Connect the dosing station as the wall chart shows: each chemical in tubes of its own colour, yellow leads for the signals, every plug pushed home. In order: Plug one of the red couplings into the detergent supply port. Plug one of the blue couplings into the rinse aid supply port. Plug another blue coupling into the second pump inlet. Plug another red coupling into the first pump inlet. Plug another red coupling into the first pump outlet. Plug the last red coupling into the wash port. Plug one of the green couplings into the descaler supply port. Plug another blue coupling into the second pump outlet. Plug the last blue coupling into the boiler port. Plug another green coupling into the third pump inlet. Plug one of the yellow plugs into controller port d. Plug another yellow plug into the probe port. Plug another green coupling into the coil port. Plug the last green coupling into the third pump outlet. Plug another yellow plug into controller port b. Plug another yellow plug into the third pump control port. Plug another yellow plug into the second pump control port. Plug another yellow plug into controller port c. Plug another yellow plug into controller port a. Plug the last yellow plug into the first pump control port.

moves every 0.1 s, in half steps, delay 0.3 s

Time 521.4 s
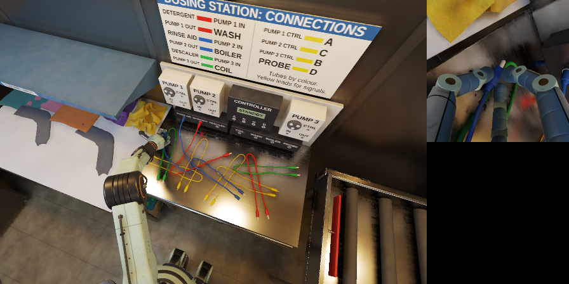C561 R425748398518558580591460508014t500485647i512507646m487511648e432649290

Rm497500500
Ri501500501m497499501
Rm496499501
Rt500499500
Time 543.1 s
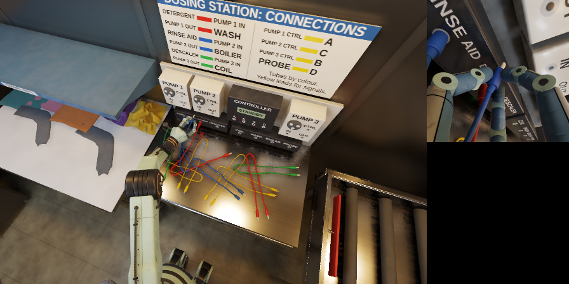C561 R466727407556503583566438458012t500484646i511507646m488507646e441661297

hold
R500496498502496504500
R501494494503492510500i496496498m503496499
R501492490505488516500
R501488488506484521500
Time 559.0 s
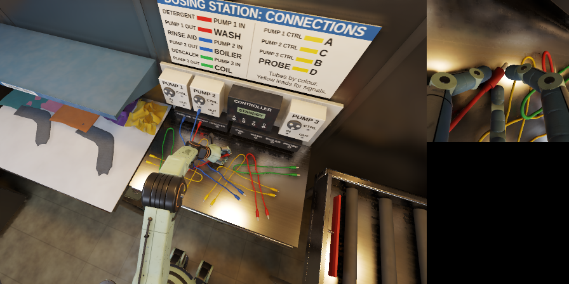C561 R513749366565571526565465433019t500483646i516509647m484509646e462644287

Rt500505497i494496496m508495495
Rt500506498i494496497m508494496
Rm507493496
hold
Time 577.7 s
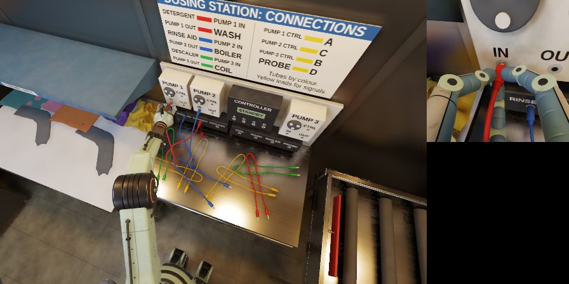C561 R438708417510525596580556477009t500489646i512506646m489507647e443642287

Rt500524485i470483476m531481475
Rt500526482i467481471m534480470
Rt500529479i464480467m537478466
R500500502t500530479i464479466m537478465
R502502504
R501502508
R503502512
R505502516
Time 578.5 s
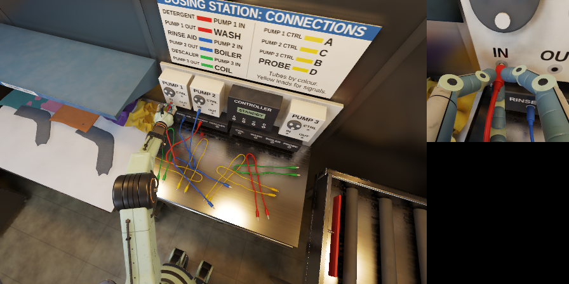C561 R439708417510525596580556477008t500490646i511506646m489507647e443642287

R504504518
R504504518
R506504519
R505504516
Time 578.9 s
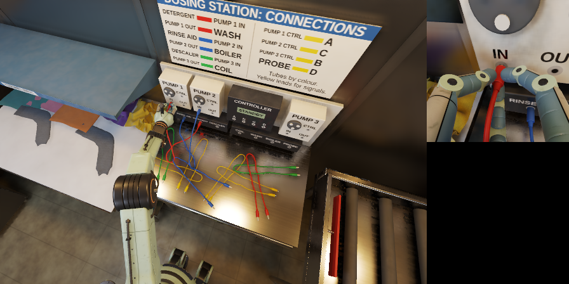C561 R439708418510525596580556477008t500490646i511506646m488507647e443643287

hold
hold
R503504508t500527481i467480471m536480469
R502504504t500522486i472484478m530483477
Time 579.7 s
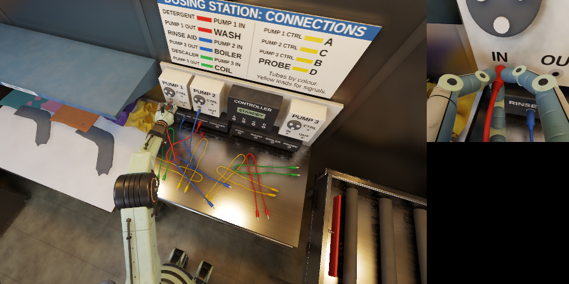C561 R439708419510525596580556477009t500489646i511506646m488507647e443643288

R498502496t500507497i490495495m511494494
R498502496t500506497i492496496m510494495
Ri492496496m509495495
Rt500506498i493497497m508495496
R498500496t500505498
R501496490498500500500t500502498i496499497m504497497
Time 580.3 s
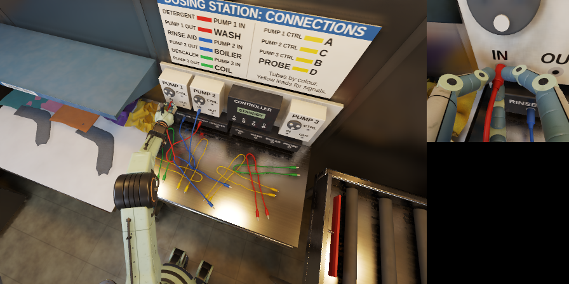C561 R439708418510525596580556477011t500487647i513506647m488507647e443643287

R503492484t500496499i501502499m499501498
R508484477498500500500t500493500i505504500m495503499
R513476469t500493500i507504501m494503500
R520472456496502500500i505503501m494503500
R527468444494504499500i502501500m497501500
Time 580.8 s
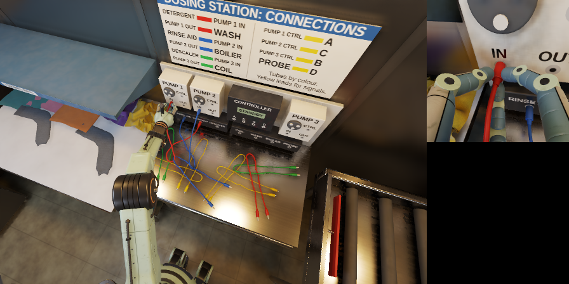C561 R439707416510526596580556477013t500485646i512507646m487508646e443641286

R532464432496512500500
R533466424498520500500m501500500
R535468421498524500500m501500500
R539472423498524500500
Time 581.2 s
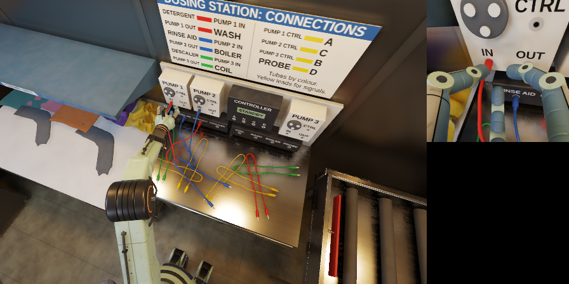C561 R444701405512528595579555474026t500479647i518510647m481511647e445632278

R541476423496524500500
R541482421494524499500
R543486419494526497500
R549488422494526497500
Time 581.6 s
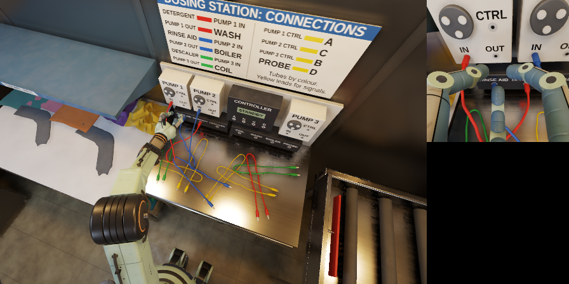C561 R452694388528529592574555461026t500479647i518510647m482511647e446621266

R551492424492526497500
R555496424492528497500
R556500429492528497500
R558504433490528495500
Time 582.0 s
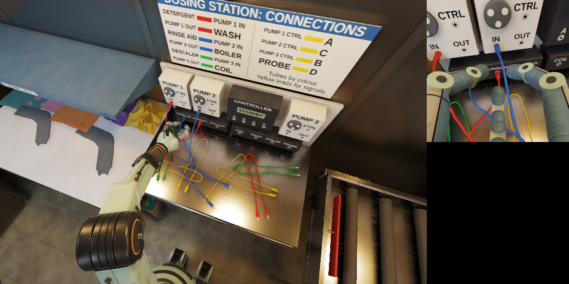C561 R463691371544532584566552446026t500479647i518510647m482511647e447614255

R558506433488528495500
R558508431488530497500
R558510431488532499500
R560512433486532499500
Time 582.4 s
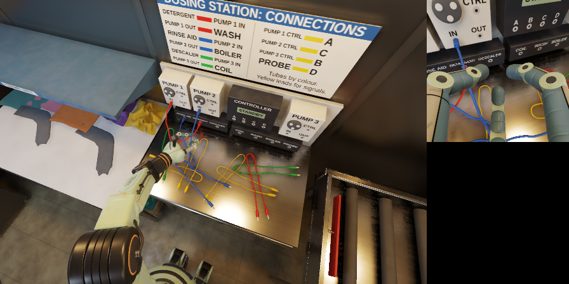C561 R475691355560535572556547431026t500479647i518510647m482511647e448610247

R564516433484534499500
R566518435484534499500
R563522439484536499500
R557524447484534499500
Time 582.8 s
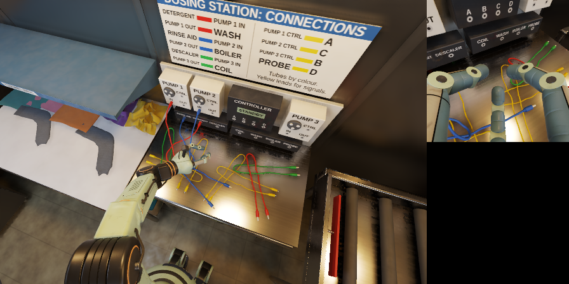C561 R489693339574540553539539417026t500479647i518510647m482511647e450609243

R535516469490520499500
R513506489496508500500
hold
hold
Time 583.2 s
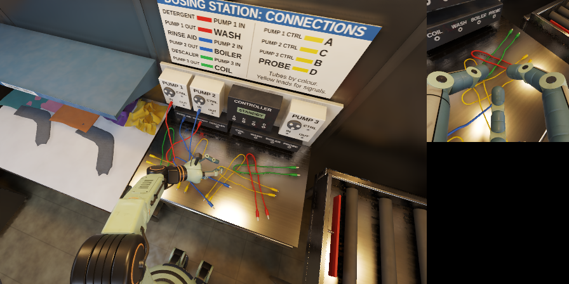C561 R502698326584544530518529406026t500479647i518510647m482511647e451609244

R524514480494516501500
R550526458488530503500
R556530455484534503500
R552528458484534503500
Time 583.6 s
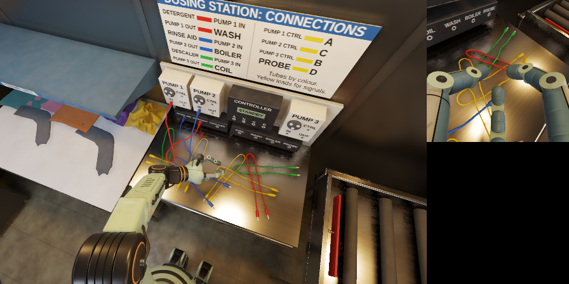C561 R503699325585545527516528405026t500479647i518510647m482511647e452610245

R550528460486534505500
R547526462488534505500
R547528464487534507500
R545530468487532507500
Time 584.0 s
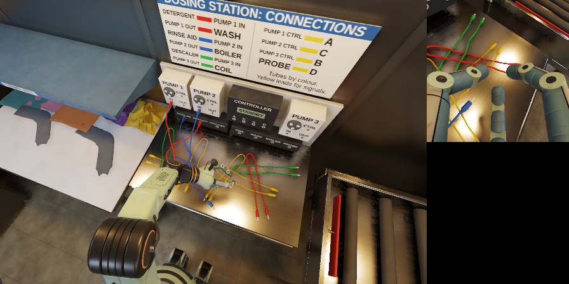C561 R515705314588548500490517402026t500479647i518510647m482511647e454613252

R545532468487534507500
R545534468489534509500
R543534472491534511500
R540534475493534511500
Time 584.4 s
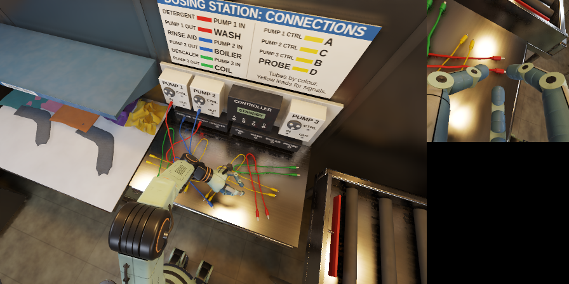C561 R525712305581552473465506406026t500479647i518510647m482511647e460618260

R540534477493532511500
R538536477495532514500
R536538479497532516500
R534538481499532516500
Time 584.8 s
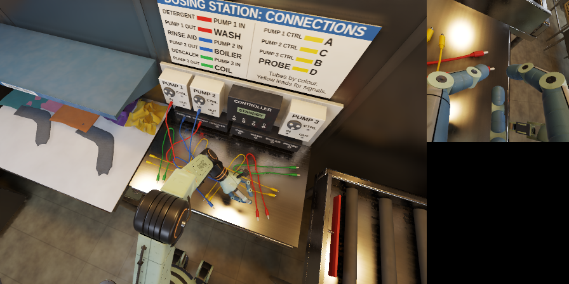C561 R534719299567556450442497419026t500479647i518510647m482511647e468626268

R532536483499530516500
R528534482500530518500
R525534484502530520500
R525534486504528520500
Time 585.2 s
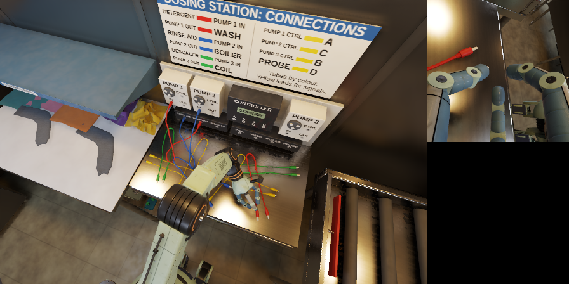C561 R541728294546561435425487435026t500479647i518510647m482511647e478635274

R521532490506526521500
R517528491506524521500
R513526493504518518500
R508526495505514516500
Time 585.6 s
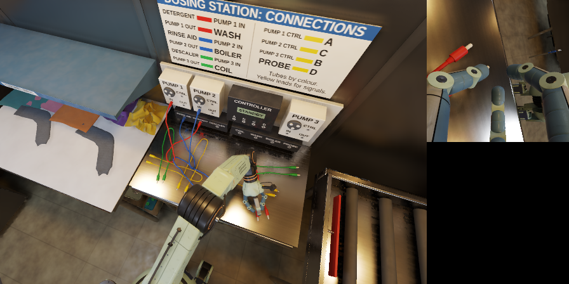C561 R545735290520567429415476453026t500479647i518510647m482511647e489644276

R506526499501508510500
R504524498
R500514500
hold
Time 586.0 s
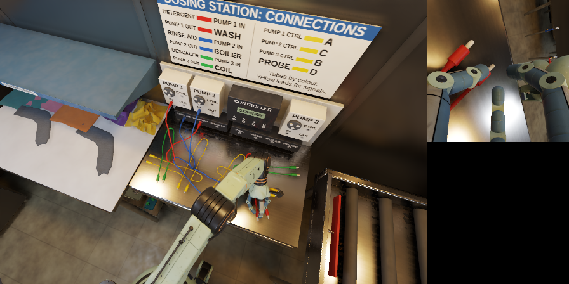C561 R547741289502571430414466463026t500479647i518510647m482511647e497652276

R500500500
hold
R500502500
R498510502500502500500
R498518504
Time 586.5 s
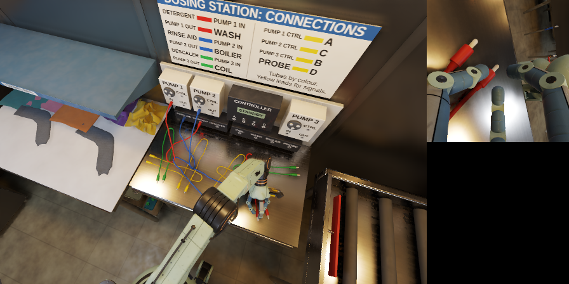C561 R548744289501571429414465463026t500479647i518510647m482511647e499654277

R500520504500502500500
R500516502500502500500
R500512502500502500500
R500508502500502500500
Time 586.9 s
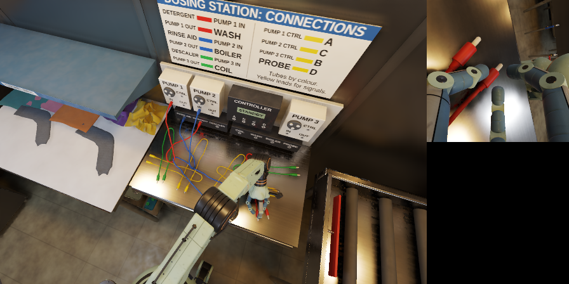C561 R547746289500571429413465464026t500479647i518510647m482511647e499656277

hold
hold
R500504500t500504501i496497500m504497500
hold
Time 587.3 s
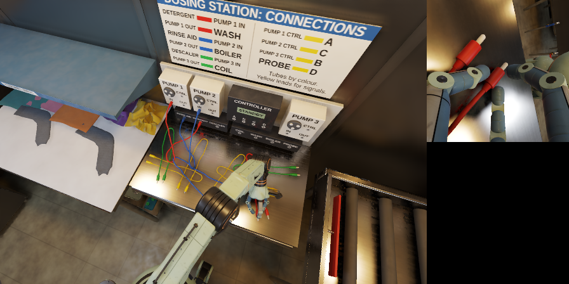C561 R547749290499571429413465466025t500480646i518510647m482511647e500658278

R500506498t500504501i495497500m504497500
Rt500501500i498499499m501499499
R500506498t500502498i495498497m505496497
Rt500505497i493496496m508494495
Rt500504498
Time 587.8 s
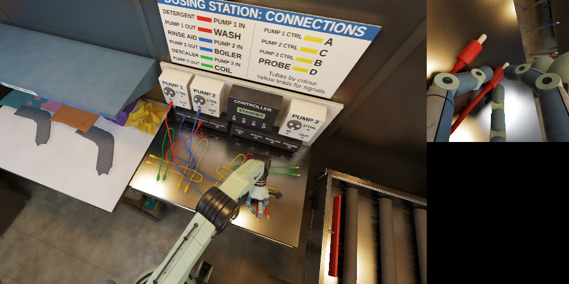C561 R547749290499571429413465466017t500485647i514508647m485509647e500658278

hold
hold
R500490498m506494497
R506476499502498500500
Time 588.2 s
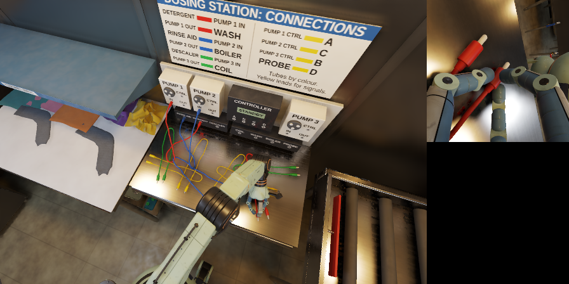C561 R548749290499571429413465466011t500486645i509505644m487509646e500659278

R520468498502492498500i500501500m504494498
R534468499502488498500t500503499i501502501m503495498
R540484499500488500500
R540500501498490500500t500502499i503502501m501496498
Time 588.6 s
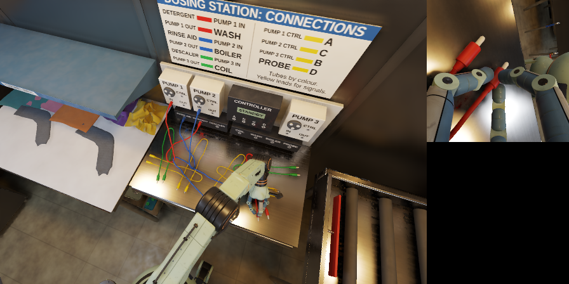C561 R548747290500571430413465465010t500485646i508504643m487509646e500657277

R530510503498492502500i502500501m501496499
R518512502498494502500
R508510501498496500500
hold
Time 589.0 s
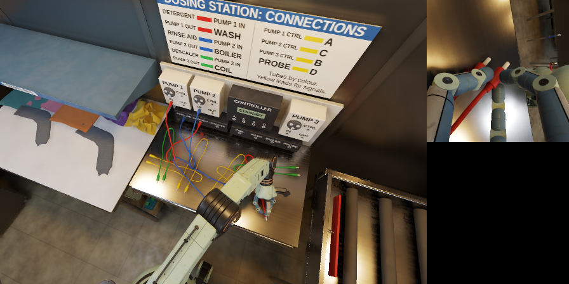C561 R556743290506571430416466458012t500485646i509506644m487509646e501657276

R500500500
hold
hold
R500502500498500498500
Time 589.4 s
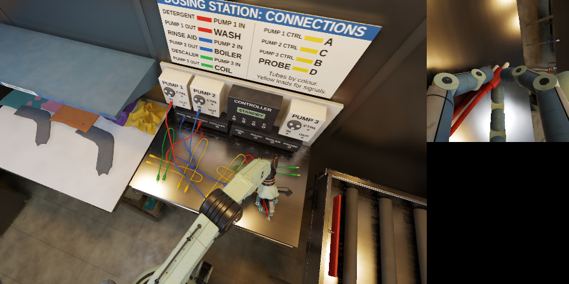C561 R559745290507570429418464456013t500485646i511506645m485508646e503660277

R502504502494500497500
R502506502492500497500
R500508502492500495500t500501500m503497498
R498508502492500495500
